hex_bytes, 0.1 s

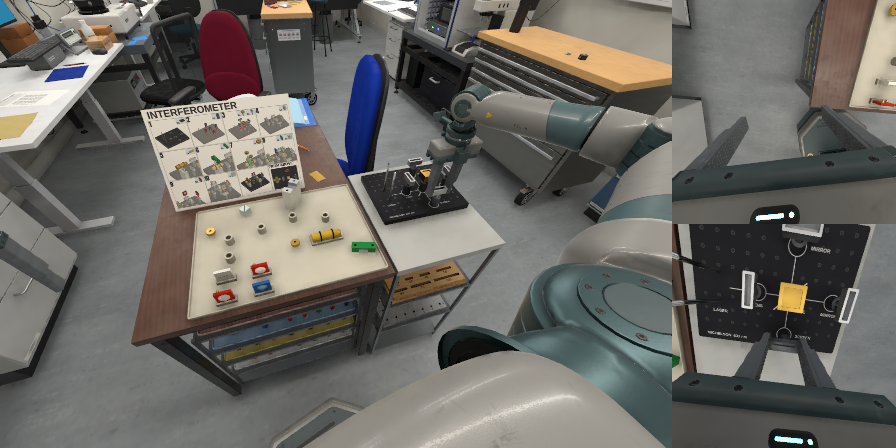R 312 520 610, 0 100 0, 96 0 26, 48. L -541 401 192, 0 100 0, 87 0 50, 128. Camera 1338, 0 74 67, 100 0 0

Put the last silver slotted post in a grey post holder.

8018027FB80080080084C800800800800800800000
